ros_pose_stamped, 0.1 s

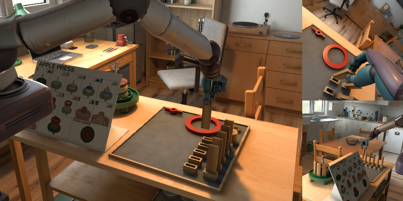R 580 -415 196, 0 0 -100, 100 -1 0, 8, tips 15 33 125, 24 55 125, 6 56 126, -10 40 64, -21 39 58. Base. Camera -425 -663 651, 82 39 -41, 43 -90 1
pose: {position: {x: 0.5804, y: -0.4149, z: 0.1958}, orientation: {x: 0.712, y: 0.702, z: -0.001, w: 0.000}}
gripper: {position: 0.0077}
thumb: {thumb_x: 0.0150, thumb_y: 0.0330, thumb_z: 0.1246}
index: {index_x: 0.0239, index_y: 0.0554, index_z: 0.1254}
middle: {middle_x: 0.0065, middle_y: 0.0560, middle_z: 0.1256}
ring: {ring_x: -0.0096, ring_y: 0.0400, ring_z: 0.0643}
little: {little_x: -0.0211, little_y: 0.0392, little_z: 0.0584}
base: {forward: 0.0000, left: 0.0000, turn_left: 0.000}

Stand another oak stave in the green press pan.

pose: {position: {x: 0.5824, y: -0.3602, z: 0.2169}, orientation: {x: 0.712, y: 0.702, z: -0.001, w: -0.001}}
gripper: {position: 0.0037}
thumb: {thumb_x: 0.0149, thumb_y: 0.0350, thumb_z: 0.1245}
index: {index_x: 0.0236, index_y: 0.0541, index_z: 0.1249}
middle: {middle_x: 0.0064, middle_y: 0.0549, middle_z: 0.1251}
ring: {ring_x: -0.0096, ring_y: 0.0400, ring_z: 0.0640}
little: {little_x: -0.0209, little_y: 0.0392, little_z: 0.0584}
base: {forward: -0.0001, left: -0.0001, turn_left: 0.000}
